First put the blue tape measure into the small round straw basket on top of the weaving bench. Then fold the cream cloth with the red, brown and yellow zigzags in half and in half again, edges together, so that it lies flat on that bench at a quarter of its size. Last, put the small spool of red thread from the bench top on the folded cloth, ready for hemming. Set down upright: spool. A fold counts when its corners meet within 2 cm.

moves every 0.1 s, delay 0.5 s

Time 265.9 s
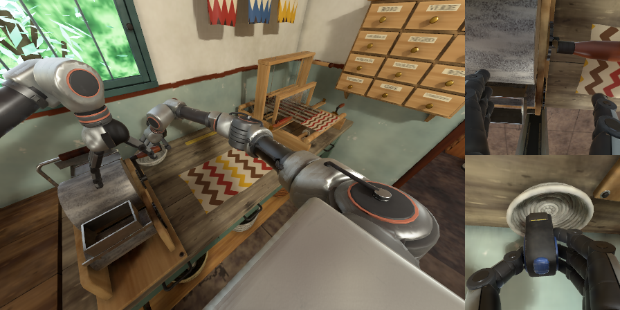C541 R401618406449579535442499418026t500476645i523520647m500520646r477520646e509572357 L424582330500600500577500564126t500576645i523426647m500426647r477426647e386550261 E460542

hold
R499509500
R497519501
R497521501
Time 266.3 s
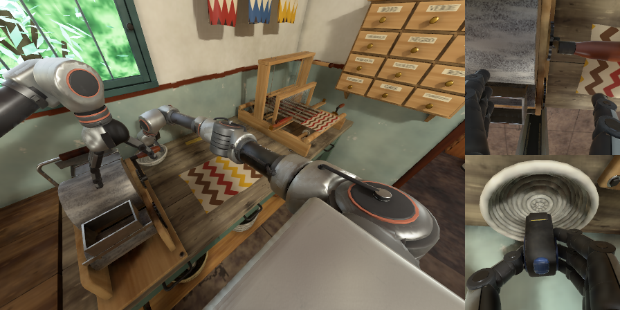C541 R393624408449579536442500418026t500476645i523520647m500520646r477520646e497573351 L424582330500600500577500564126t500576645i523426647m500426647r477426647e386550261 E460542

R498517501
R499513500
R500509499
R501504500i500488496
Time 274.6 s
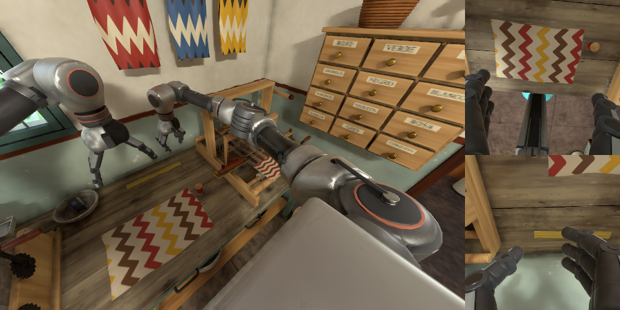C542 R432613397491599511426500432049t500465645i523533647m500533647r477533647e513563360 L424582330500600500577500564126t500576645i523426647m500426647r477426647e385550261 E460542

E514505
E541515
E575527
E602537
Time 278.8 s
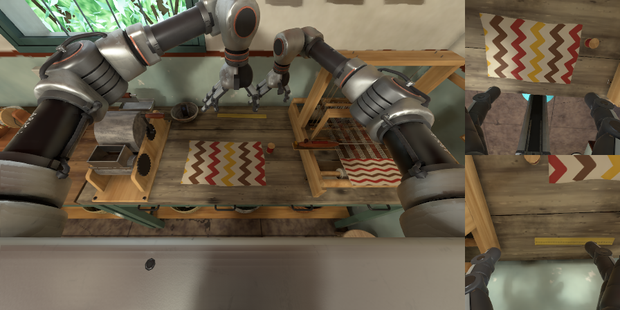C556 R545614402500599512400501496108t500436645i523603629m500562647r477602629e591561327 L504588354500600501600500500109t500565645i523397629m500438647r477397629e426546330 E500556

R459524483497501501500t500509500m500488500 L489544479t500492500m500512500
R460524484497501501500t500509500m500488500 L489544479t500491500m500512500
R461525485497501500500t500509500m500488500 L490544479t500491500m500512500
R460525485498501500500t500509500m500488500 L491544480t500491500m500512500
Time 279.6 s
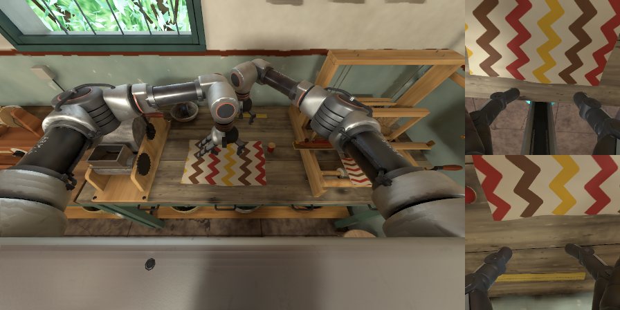C556 R510636387500600504400500499066t500451645i523603629m500535647r477602629e570573328 L495627336500600500600500500068t500549645i523397629m500464647r477397629e413567326 E500556

R498530499t500512500 L500530500t500488500
R500522500t500503499m500494499r500499501 L500523500t500497499i500501501m500506498r500501501
R500515500t500502500m500499500r500501500 L500516499t500499500i500501500m500500499r500501500
Rt500502500 L499507500t500496500i500500499m500499500r500500499
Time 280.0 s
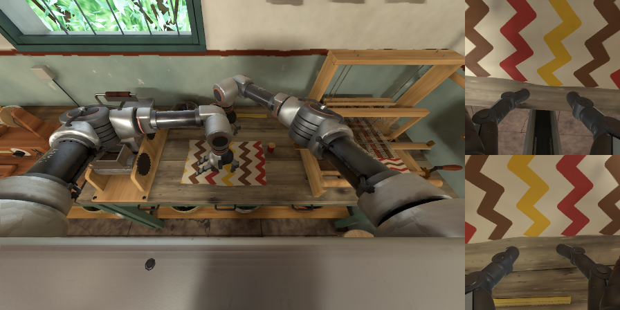C556 R494649381499600501400499501047t500461645i523603629m500525647r477602629e555579326 L491648328500600500600500500046t500540645i523397629m500476647r477397629e409579323 E500556

R500501500t500508498i500499501m500492497r500498502 Lt500491498i500502501m500508497r500502501
Rt500503500i500500499m500502500r500499501 L500500500t500485496i500504503m500519493r500504503
Rt500503500 Lt500498500i500499500m500498501r500499500
R500501500i500501499r500501499 Li500499500r500499500
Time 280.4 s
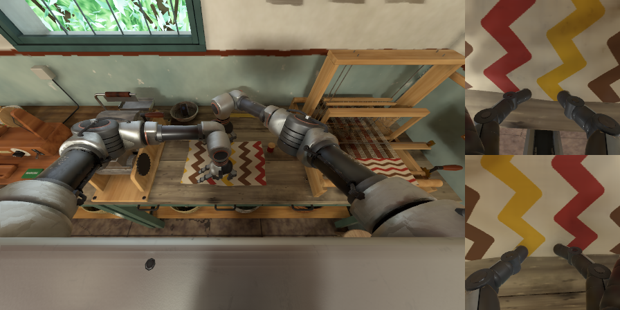C556 R492662380500600500400500501031t500472645i523603629m500521647r477602629e548584322 L490662327500600500600500500032t500528645i523397629m500479647r477397629e410586320 E500556

R500502500i500504497 L500501500i500497498r500497498
R500503500i500504496 L500503500
R500504500i500502498r500501499 L500504500
R500504500r500502498 L500504500
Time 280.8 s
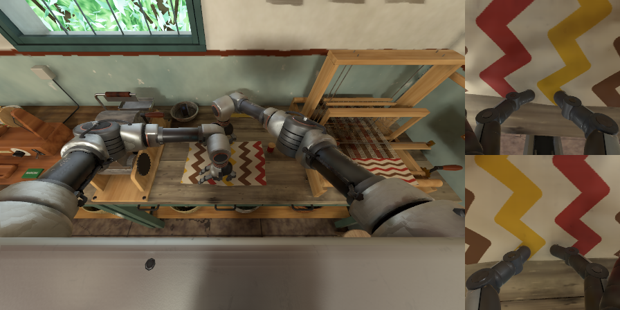C556 R492664380500600501400500501023t500476644i523602630m500517645r477601630e548585322 L490664327500600500600500500018t500522644i523400630m500486644r477400630e410587320 E500556

R500504500 L500503500
R499504500 L500503500
hold
Rt500499500
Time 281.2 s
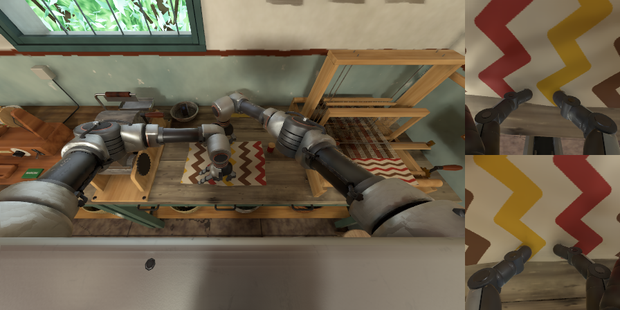C556 R492665380499600501400499501027t500476645i523602630m500522646r477601630e548585322 L490665327500600500600500500027t500523645i523397629m500479647r477397629e410587320 E500556

hold
hold
hold
R501504500500501500500t500500501m500501501 L500504501500501501500
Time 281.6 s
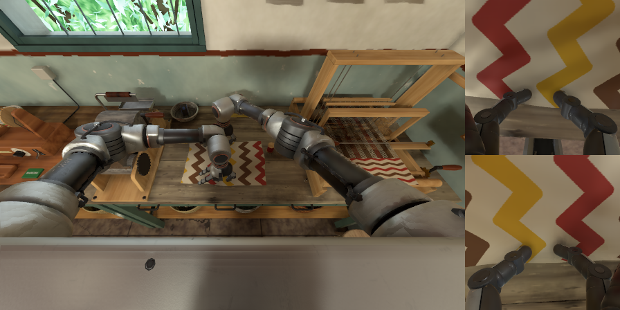C556 R492666380500600501400500501027t500477645i523603629m500522646r477601631e546585322 L490666328500600500600500500027t500523645i523397629m500478646r477397629e410587320 E500556

R501504500500501499500m500499500r500501499 Lt500502500
Rt500504499i500497503m500494498r500499500 L499503500500500500500t500502501
Rt500505499i500494505m500491498r500496503
Rt500504499m500494499r500495504
R500503501t500502500i500494505m500498500r500497502 L500503501t500502501
Rt500497501i500505496m500507502r500507494
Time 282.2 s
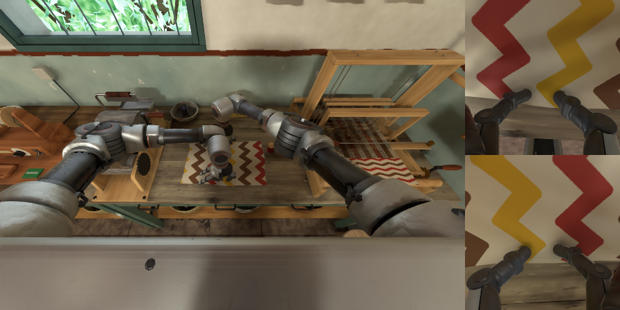C556 R492666380500600501400500501027t500476644i523603629m500521646r477601631e546585322 L491665328500600501600500499027t500523645i523397629m500478646r477397629e411587320 E500556

Rr500510492
Rt500496502
Rt500496502m500506502
Rt500501501m500499501 Lt500497501m500503501
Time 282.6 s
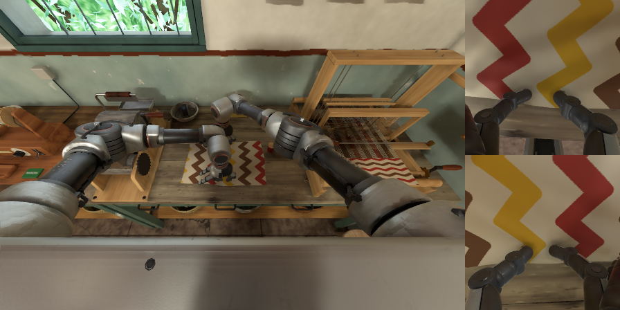C556 R492666380501600501400501501018t500479644i523598633m500515645r477594636e546585322 L490665327500600501600500499027t500523645i523397629m500478646r477397629e410587320 E500556

Rt500505501m500497501 Lt500491500m500509500
R501504501 Lt500496499m500507498
Rt500505500m500496500 Lt500487496i500503503m500519493r500503503
Rt500506500m500495500 Lt500481492i500507506m500527487r500507506
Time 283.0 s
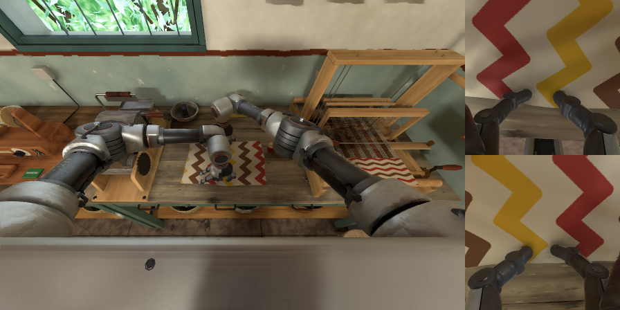C556 R492666380501600501400501501022t500478644i523602630m500518645r477599632e546585322 L491665328500600501600500499027t500523645i523397629m500478646r477397629e410587320 E500556

L499503501i500508506r500508506
Rt500506498i500499501m500492497 L499502501t500486494i500507506r500507506
R500504500t500513495i500496503m500482492r500497503 L499502501i500506505m500516493r500506505
Rt500517492i500493506m500476487r500493506 Li500507504r500507504
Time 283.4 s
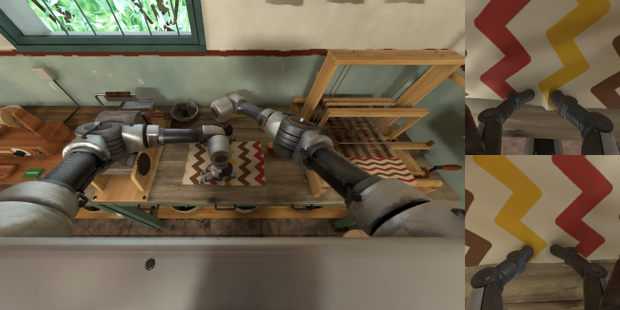C556 R491666380501600501400501501019t500480645i523603629m500517646r477602630e546585322 L491665328500600501600500499017t500519645i523397629m500484646r477397629e410587320 E500556

Rt500514494i500493505m500482491r500492506 L499503501m500516492
Rt500510496i500494505m500488494r500493506 Lt500488495m500515492
R500503500t500507498i500494505m500491497r500494505 Lt500489496m500513493
Rt500505499i500493504m500493498r500493504 Lt500490497m500512495
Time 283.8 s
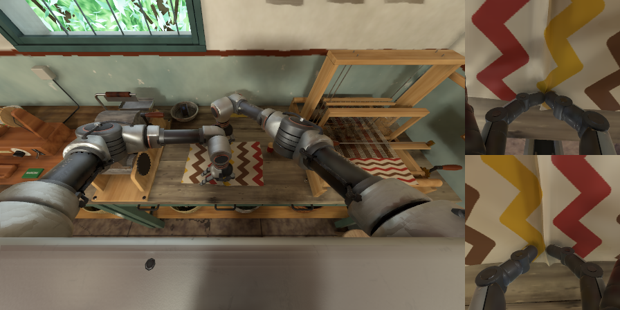C556 R492666380501600501400501501009t500485645i523602629m500512646r477602630e546585322 L491666327500600501600500499000t500511642i523405635m500496641r477405635e410588320 E500556

R500504501t500504499i500494504m500494498 L499504501t500491497m500510495
Rt500503499i500495503m500496499r500497502 Lt500492498m500509496
Rt500501500i500493504m500499500 Lt500494498m500508497
Rt500500501i500496502m500501501r500506496 Lt500495499m500505498
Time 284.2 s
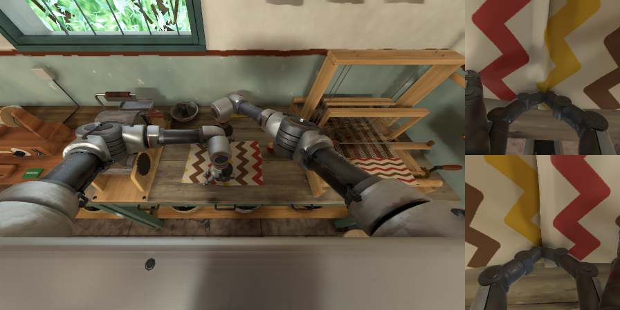C556 R492666380501600501400501501000t500491642i523595635m500504642r477595636e546585322 L491666327500600501600500499000t500510642i523415642m500497642r477415642e410588320 E500556

Rt500499501i500499500m500502501r500507495 Lt500497499m500503499
Rt500498501i500504498m500503501r500508494 Lt500499500m500501500
Ri500507496m500503501r500509493 Lt500500501i500493496m500499501r500493496
R500503501t500497502i500507496m500503502r500506496 L498502501t500501501i500495497r500495497
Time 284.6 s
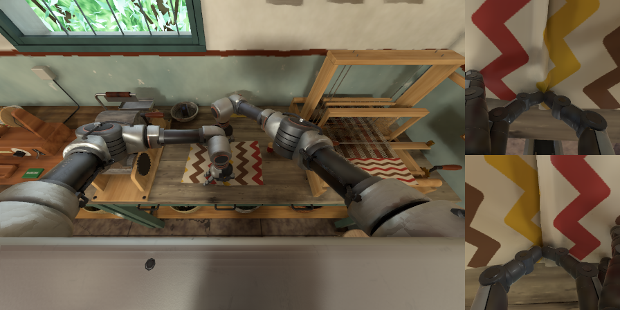C556 R492666380501600501400501501000t500491643i523588640m500505643r477585643e545585322 L491666328500600501600500499000t500509643i523416643m500496643r477416643e410588320 E500556

R500497501t500492502i500507495m500508502 L498496501t500506502i500489492m500493502r500489492
R500492501t500485502i500510493m500516502r500510492 L498492501t500514502i500486489m500484502r500486489
R498494500t500483501i500510492m500518501r500507494 L498494500t500518501i500488491m500480502r500488491
R496498499i500508493m500514501 L497498498m500484501
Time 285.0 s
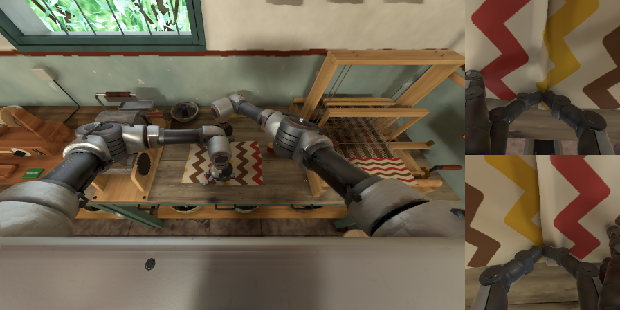C556 R491666380501600501400501501000t500491643i523587641m500506644r477588641e545585322 L491666328500600501600500499000t500509643i523416643m500495644r477416643e410588320 E500556

R497501499t500491500r500505496 L498501498
R499502500r500505496 L499503500i500496496r500496496
Li500496496r500496496
Rr500504496
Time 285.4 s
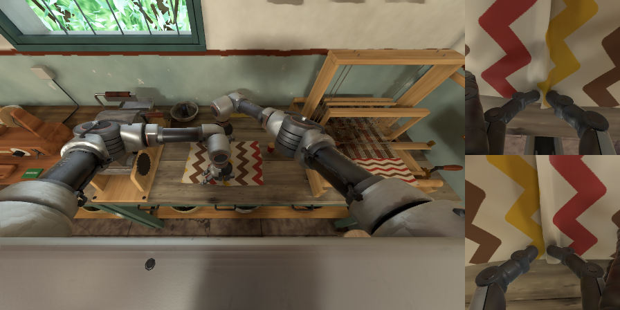C556 R491664380501600501400501501015t500483645i523596635m500516646r477595636e547584322 L490664327500600501600500499013t500516645i523408638m500486646r477408638e410587319 E500556

Rr500504496
hold
R500499500t500497500m500504500
R503495500t500494500m500507500r500501499
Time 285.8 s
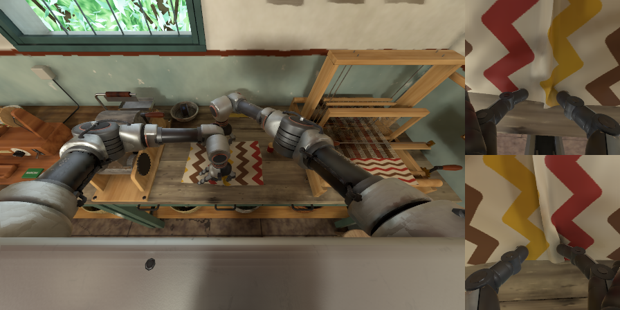C556 R491664380501600501400501501037t500472645i523602629m500526647r477598633e546584322 L489664327500600501600500499037t500528645i523401633m500474646r477401633e409587320 E500556

R504492501m500506500
R501494501
R497498500
R497500499
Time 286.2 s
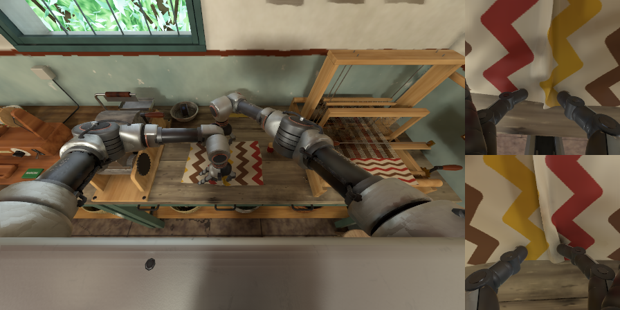C556 R490664380501600501400501501038t500471645i523602629m500527647r477602629e545584322 L489664327500600501600500499037t500528645i523402633m500473646r477402633e409587320 E500556

hold
R500500500
hold
R500501500
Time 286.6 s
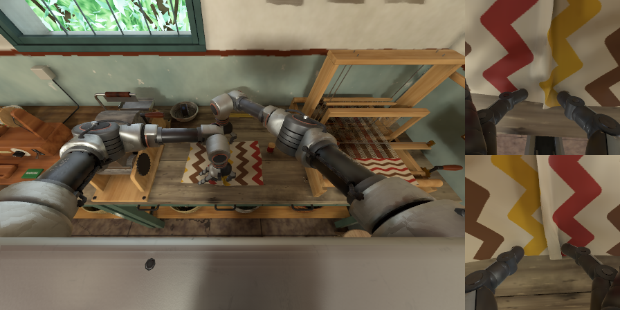C556 R491662380501600501400501501049t500466645i523602629m500533647r477602629e547584322 L489664327499600501600501499037t500528645i523402633m500473646r477402633e409587319 E500556

R499506500500500499500 L500502500500500499500
R499509500 L499503500500500498500
R500508500 L499504500
R500506500 L500504500
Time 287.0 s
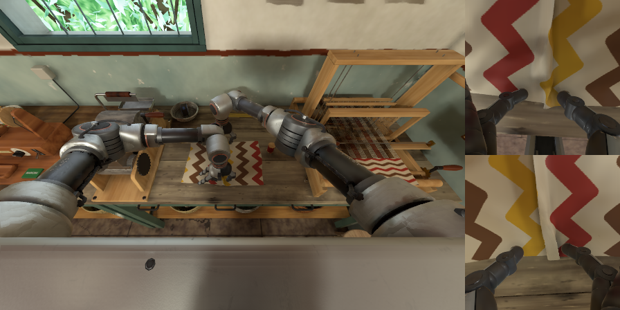C556 R491662380501600501400501501049t500466645i523602629m500533647r477602629e547583322 L489664327500600501600500499037t500528645i523402633m500473646r477402633e409587319 E500556

R500505500 L501504500
R501505500
R501505500 Lm500500501
hold
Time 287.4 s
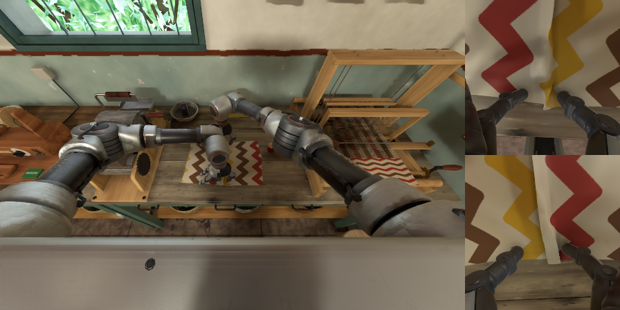C556 R491664380502600501400502502049t500466645i523602629m500533647r477602629e545584322 L489665327501600501600499499037t500528645i523402633m500473646r477402633e409587319 E500556

hold
Lt500501501
Rm500502501 Lm500500502
R501505500499500500500 L500503501500500501500
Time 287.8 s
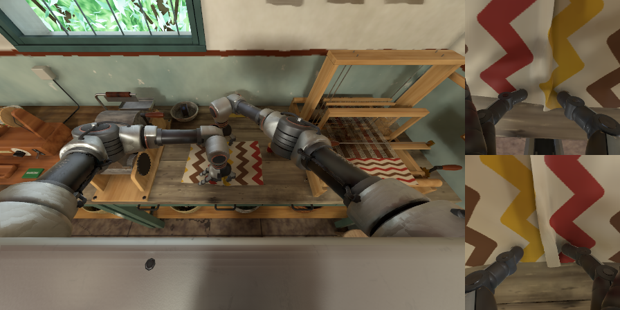C556 R490666380501600501400501501049t500466645i523602629m500532646r477602629e544585322 L489666327501600501600499499038t500528645i523402633m500473646r477402633e409588319 E500556

hold
R502504500 L500504501
Rm500503502
Lt500502500
Lm500499501
hold
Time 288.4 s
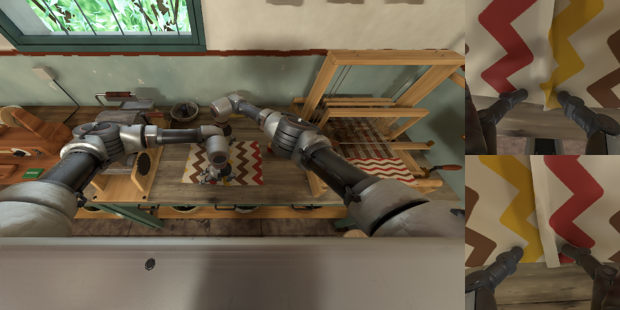C556 R490666380500600501400500501049t500466645i523602629m500532646r477602629e544585322 L490665327500600501600500499037t500528645i523402633m500473647r477402633e409587320 E500556

hold
R500505500500500500500 L500504501499500500500
R501505500500500501500
L500504500500500501500
Lm500498500
hold
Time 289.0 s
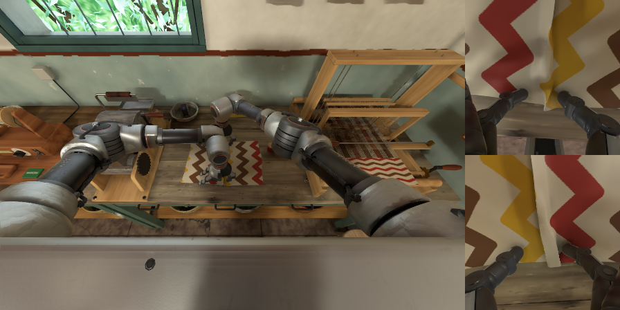C556 R490666380500600501400500501050t500466645i523602629m500533646r477602629e545585322 L489665327500600501600500500038t500529645i523402633m500474647r477402633e409587320 E500556

hold
Rm500503501
Rt500499500 Lt500501501
Rt500501500m500501501 Lm500500501
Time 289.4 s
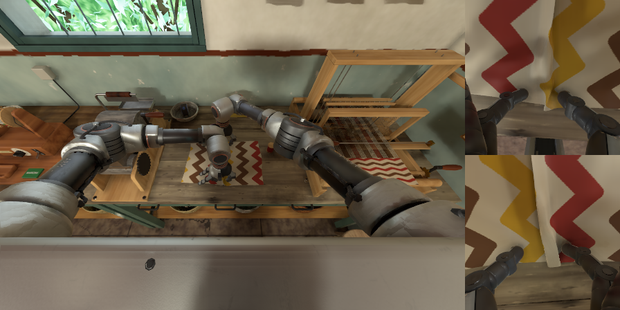C556 R490666380498600501400498501049t500466645i523602629m500533647r477602629e546585322 L489665327499600501600501500038t500529645i523402633m500474647r477402633e410587320 E500556

R498504500t500506500m500493500 L497503501t500496500m500504500
R495505500500500501500t500512500m500488500 L495504501m500505500
R493505500m500488500 L493504500t500495500m500505500
R492505500t500512500m500494500 L493504500t500495500m500505500
R492505500t500505500m500495500 L495504501m500505500
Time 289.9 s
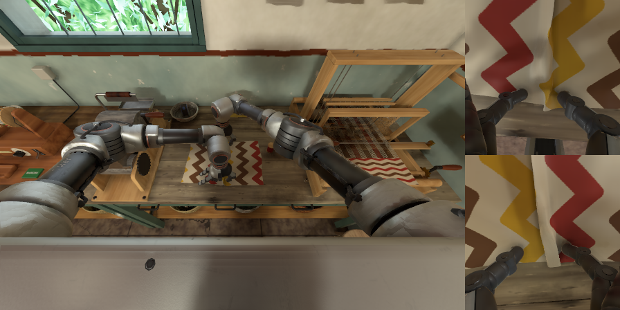C556 R490666380499600501400498501049t500466645i523602629m500533647r477602629e546585322 L489665327499600501600501500038t500528645i523402633m500473646r477402633e410587320 E500556

R494504501t500505500 Lt500496500m500503500
Rt500505500 Lt500496500
Lt500496500
Rt500503499m500496499 Lt500495499i500496497m500509498r500496497
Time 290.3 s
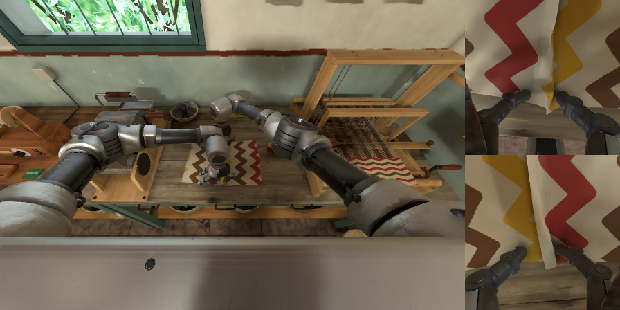C556 R488666380498600501400498501033t500472645i523602629m500522647r477602629e544585322 L488665327499600501600501500030t500526645i523402633m500478646r477402633e408587320 E500556

Rt500511496i500498502m500484494r500497503 Lt500487496i500499499m500521492r500499499
Rt500518493i500495504m500474488r500494505 Lt500483493i500503503m500527487r500503503
Rt500516495i500494505m500479491r500494505 Lt500501501i500500499m500493502r500500499
Rt500509497i500494505m500490496r500494505 L499502501t500506503i500496497m500484506r500496497
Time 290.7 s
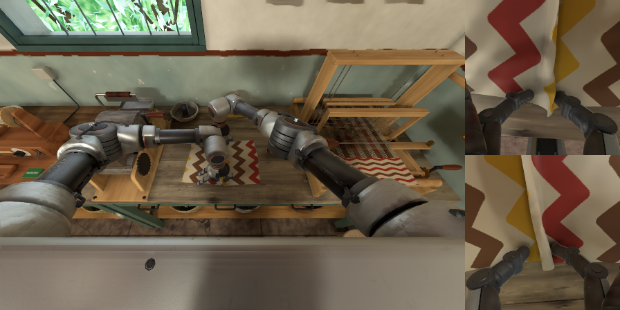C556 R487666380499600501400499501027t500475645i523602629m500519647r477602629e541584321 L487666327499600501600501499024t500523644i523402633m500482646r477402633e407587319 E500556

Rt500504500i500494505m500498501r500494505 L499502501500500500500t500508504m500482506
R500502500t500502500i500493505m500502502r500493505 Lt500508504m500491503
Rt500500501i500493504m500504503r500493505 Lt500508504m500493503
Ri500493504m500504503r500494504 Lt500508503m500495502
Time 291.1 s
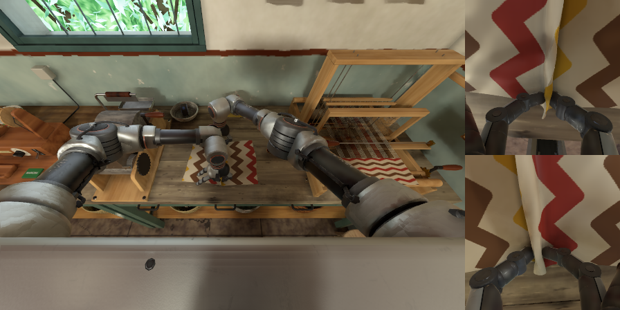C556 R487666380498600501400498501001t500484642i523599631m500503640r477599632e541584321 L487666327499600500600501500000t500514642i523402633m500497641r477402633e408587319 E500556

Rt500499501i500495503m500504502r500497502 Lt500508503m500495502
Rt500498501i500500501r500500499 Lt500508503
Ri500504498m500502501r500503497
Rt500498502i500507496m500502501r500506496
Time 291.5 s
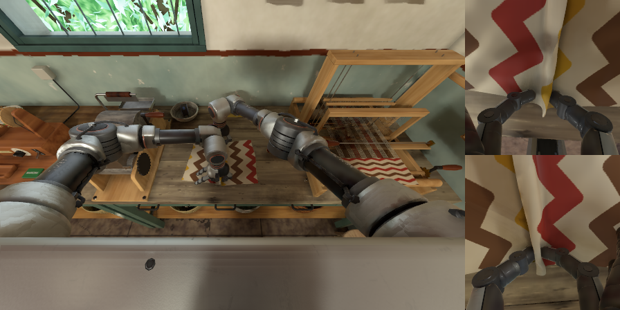C556 R487666380498600501400498501003t500484643i523592637m500505642r477592638e541585321 L487666327499600501600501499016t500517644i523397629m500483646r477397629e407587319 E500556

Ri500507495r500507495 Lt500505502m500497501
R499503500t500503500m500493498 L498504500t500496500m500505500
R497504500t500511496i500500499m500482491r500500501 L494504500t500495500
R496504500t500519491i500496503m500471483r500495503 L492504500t500494500m500506500
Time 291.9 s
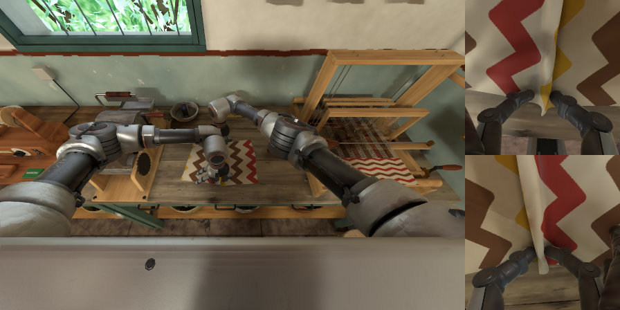C556 R487666380498600501400498501007t500484643i523588640m500509645r477588640e541585321 L487665327499600501600501499019t500519645i523397629m500482647r477397629e407587319 E500556

R496504500t500520491i500493504m500474484r500493504 L491504501t500494500m500506500
R497503501i500493504m500475485r500493504 L493503501t500494500m500505500
Ri500493504r500493504 Lt500495500m500505500
R499504501i500493504 L498504501t500495500m500505500
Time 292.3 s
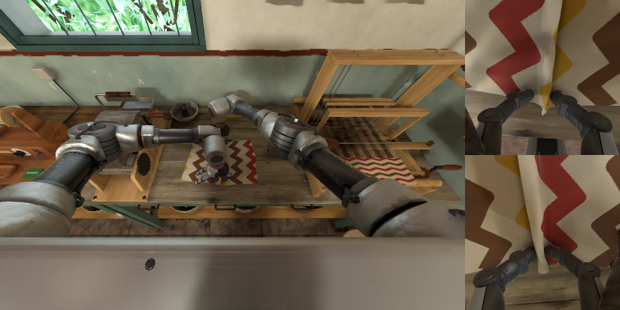C556 R486666380498600501400498501005t500484644i523595635m500507645r477595635e541585321 L486665327499600501600501499018t500519645i523397629m500483647r477397629e407587319 E500556

Rr500494503 Lt500495500m500505500
Ri500494503r500494503 L499504500t500495500m500505500
Ri500494503r500495503 L499504500t500500499m500503500
Rr500496502 Lt500490496i500503502m500515493r500503502
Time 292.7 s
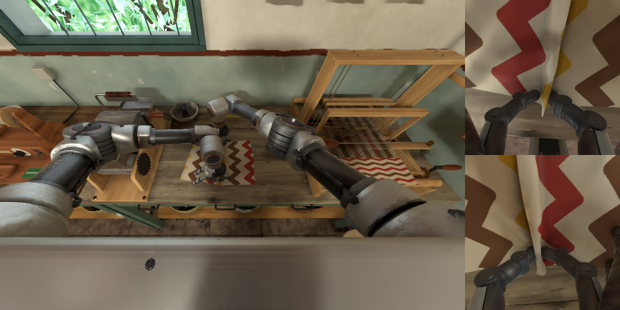C556 R486666380498600501400498501000t500486643i523588640m500504643r477588639e539584321 L484665327500600501600500499004t500512645i523397629m500490647r477397629e404586318 E500556

Lt500481490i500506505m500527484r500506505
Lt500475486i500506505m500535477r500506505
Li500506505r500506505
Li500506505r500506505
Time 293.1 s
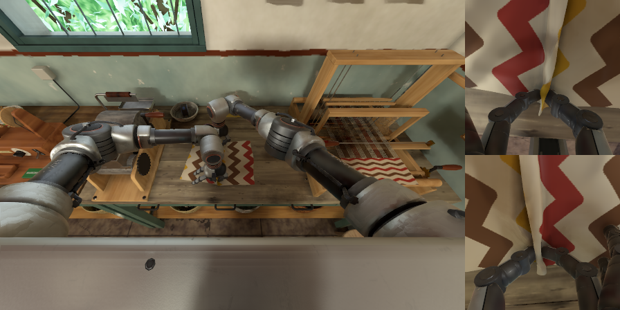C556 R485666380498600501400498501000t500486643i523581643m500504643r477581643e539584321 L484665327499600501600501500000t500510646i523397629m500492648r477397629e404586318 E500556

Li500507505r500507505
R499499501 L499498500i500507504r500507504
R499492500 L499490501i500507504r500507504
R500485500 L500482501i500507504r500507504
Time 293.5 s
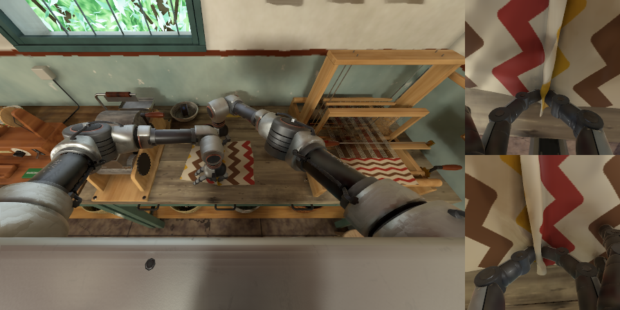C556 R485666380498600501400498501000t500486643i523578645m500504643r477578645e539584320 L484665327499600501600501500000t500510645i523402633m500493647r477402633e404586318 E500556

R501482499 L500478500i500507504r500507504
R500482499 L500479499i500507504r500507504
R500485499499500500500 L500483500i500506503r500506503
R500491500 L500488501i500505502r500505502
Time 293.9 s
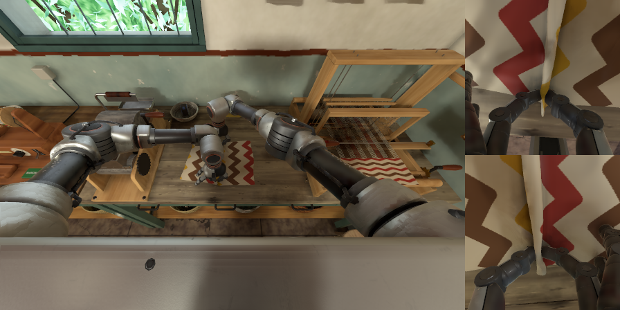C556 R485665380498600501400498501000t500486643i523578645m500504643r477578645e539584320 L484664327499600501600501499000t500510645i523411639m500493647r477411639e404586318 E500556

hold
R500499500
hold
hold
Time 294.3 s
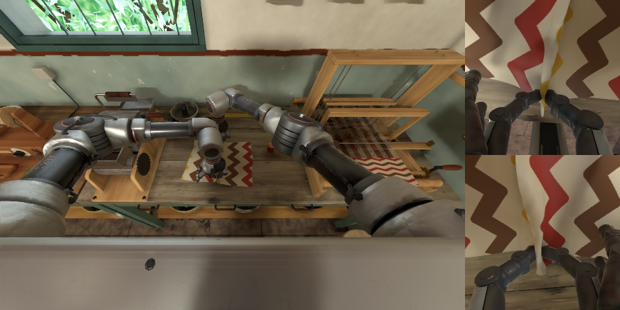C556 R485658380498600501400498501000t500486643i523578645m500504643r477578645e544582323 L483655327499600501600501500000t500510645i523418643m500493647r477418643e403582319 E500556

hold
hold
hold
Rt500512495i500507497m500485492r500506497
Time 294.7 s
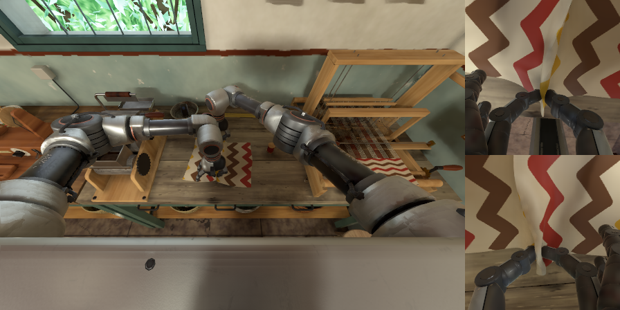C556 R485656379498600500400498501000t500486643i523578645m500504643r477578645e545581323 L484653327499600500600501500000t500510645i523422645m500493647r477422645e403580320 E500556

Rt500497500i500514492m500505500r500517491
Rt500487501i500518489m500520503r500520488
Rt500485502i500516490m500523503r500516489
Ri500514490r500511491
Rt500493501m500509501
Rt500498500m500502500
